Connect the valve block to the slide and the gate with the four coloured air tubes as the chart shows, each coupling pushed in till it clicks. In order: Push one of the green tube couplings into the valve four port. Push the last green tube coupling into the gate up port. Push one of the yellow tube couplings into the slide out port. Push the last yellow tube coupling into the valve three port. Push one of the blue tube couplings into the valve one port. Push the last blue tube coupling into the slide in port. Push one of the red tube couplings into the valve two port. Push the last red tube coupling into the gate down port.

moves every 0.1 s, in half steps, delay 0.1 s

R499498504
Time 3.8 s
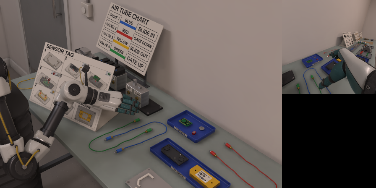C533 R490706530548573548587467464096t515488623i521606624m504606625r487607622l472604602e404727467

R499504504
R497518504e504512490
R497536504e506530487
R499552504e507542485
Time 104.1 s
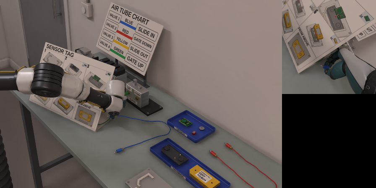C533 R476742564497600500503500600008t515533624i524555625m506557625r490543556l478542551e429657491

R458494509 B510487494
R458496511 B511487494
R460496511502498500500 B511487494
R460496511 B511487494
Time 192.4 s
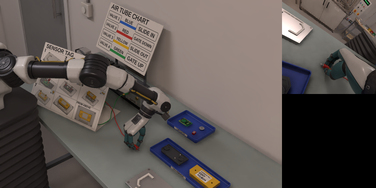C533 R502755528502600498416500446007t515533624i524557625m506556625r490540560l479540554e463662520

Rr500501497l500501498
Rt502517495i498492498l500501498
Rt502517494i498492497r500501498
hold
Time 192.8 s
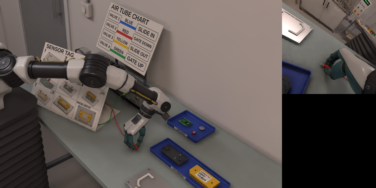C533 R502755528502600498416500446007t516534624i524557625m506556625r490541558l479541552e463662520

hold
R494464501500498500500r499501499l500501499
R489434502498496498500
R480416509497488491500
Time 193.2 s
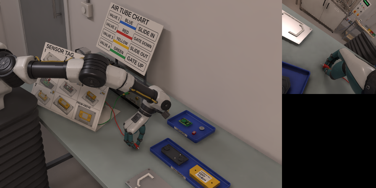C533 R502751528502600498417500445007t516534624i524557625m506556625r490542557l478541551e463661519

R471420515494482487500
R474432524494476479500
R479446529494476475500
R487454530497476471500
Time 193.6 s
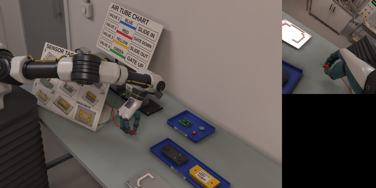C533 R498736531514599496425508434007t516534624i524557625m506556625r490542556l478542551e458653508

R493456529499478469500
R497458528501482470500
R500464524502486476500
R499478516500492486500
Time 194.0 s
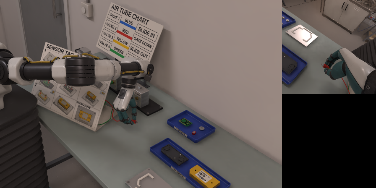C533 R498728537535594499439522424007t516534624i524557625m506556625r490542556l478542551e454652501

hold
R498496502500500498500
Rm499490495r500501499
hold
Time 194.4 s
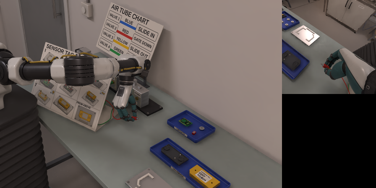C533 R498726539539592500442525423007t516534624i524557625m506556625r490542556l478542551e453651500

hold
B499499504
B498495517
B497489534
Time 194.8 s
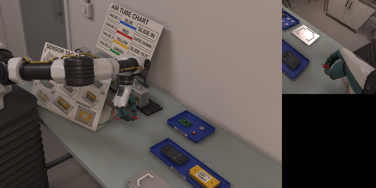C533 R498726540539592501442525422007t516534624i524557625m506555625r490543556l478542550e453651500

B496484550
B495481560
B494479565
B494479565
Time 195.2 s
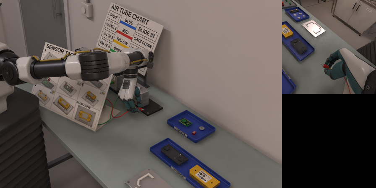C533 R505726561538592508457525413007t516534624i524557625m506555625r490543556l478542550e468651514

B495482558
R496496501 B496486545
B497492527
B499497511
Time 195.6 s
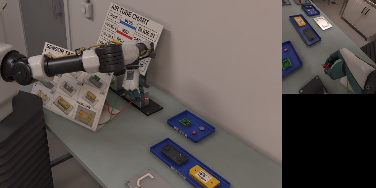C533 R507726577537592513469525408007t516534624i524557625m506555625r490543556l478542550e476651525

hold
hold
hold
hold
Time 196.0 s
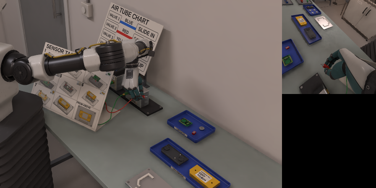C533 R507726578537592513470525408007t516534624i524557625m506555625r490543556l478542550e477651527

R493496507498488502500
R485492518495476503500
R480490525493468505500
R477490527491464507500
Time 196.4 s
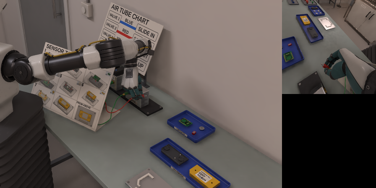C533 R505726580534593515479523405007t516534624i524557625m506555625r490543556l478542550e476648529

R475494526491462507500
R473496526490464509500
R470500523488464508500
R470500523488464508500
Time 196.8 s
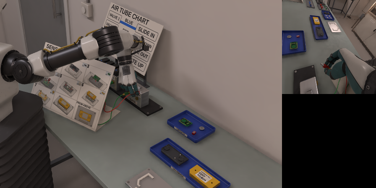C533 R500725586525596515504515401007t516534624i524557625m506555625r490543556l478542550e474641536

R468502521488464510500
R466504521488466510500
R464508520488466510500
R464510518488466512500t501516495
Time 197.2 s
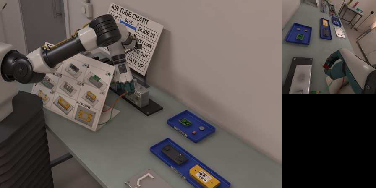C533 R492727591514598511531506405007t516534624i524557625m506555625r490543556l478542550e469633547

R463512516486466512500
R461514514486468512500
R462528510488472510500
R465544502492478509500
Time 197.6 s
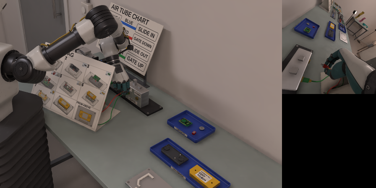C533 R486731593505600504549501413007t515533624i524556625m506555625r490543556l478542550e466630555

R472554497495486505500
R481554493
R489534494
hold
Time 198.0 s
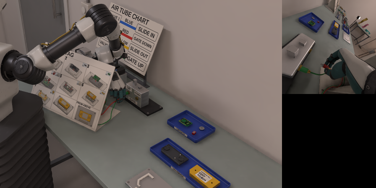C533 R481743592502600501556500417007t515533624i524556625m506555625r490543556l478542550e465633565

hold
hold
hold
hold
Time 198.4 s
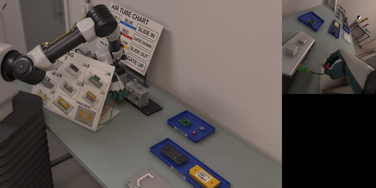C533 R481742592502600501556500417007t515533624i524556625m506555625r490543556l478542550e465633565

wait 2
R522496500
R545496500
R557496500
R555498501
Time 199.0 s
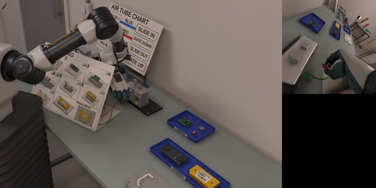C533 R488742593501600501556500417007t515533624i524556625m506555625r490543556l478542550e468635561

R543496507498500500500
R531496511
R518494511
R510496510
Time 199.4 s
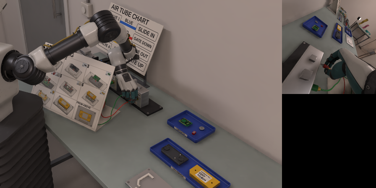C533 R495742594501600500556499417007t515533624i524556625m506555625r490543556l478542550e468637562

R507496507
R507496507
Ri499494498
R502496502
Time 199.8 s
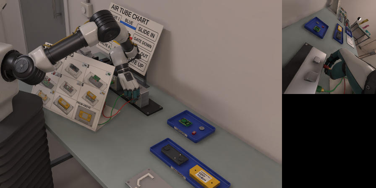C533 R497742596501600500556499417007t515533624i523556625m506555625r490543556l478542550e468638564

hold
hold
R503496505502504498500t503521492i498492497m499488494
R509496510502506498500t503522491m499488493
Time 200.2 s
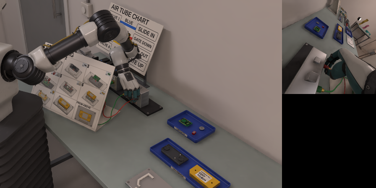C533 R498742596501600500555500417007t514533624i523556625m506555625r490543556l478542550e468638564

R510496512500506500500t504523491
R512496512500506500500i499491496
R514496515502508498500t505521492m501487493
R515496517502508498500
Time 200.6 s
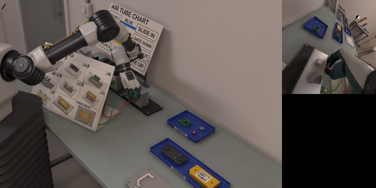C533 R499742597501600500552499415006t512535623i523556625m504556625r490543556l478542550e468639566

R512496514
R510494514
Rt505521492m498487494
hold
hold
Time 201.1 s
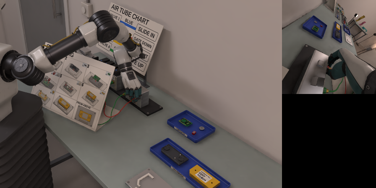C533 R499742598500600500549499413006t513535623i524555624m507557625r490543556l478542550e468639568

hold
hold
R503496507503496496500
R499496504503494496500
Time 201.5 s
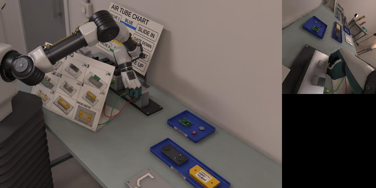C533 R500742598500600500550499413006t511535623i524555624m505557626r490543556l478542550e468639568

R494496499502492498500
R492496497502492500500
R492496497i497490496
hold
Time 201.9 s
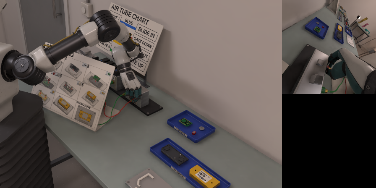C533 R499742598501600501554500416006t513535623i524556624m505556626r490543556l478542550e468638565

hold
R494498497500498500500t502511496i499495498m500494497
Rt499500500i501500500m500500501
R493498495500496500500t500498500i501502500m500502500
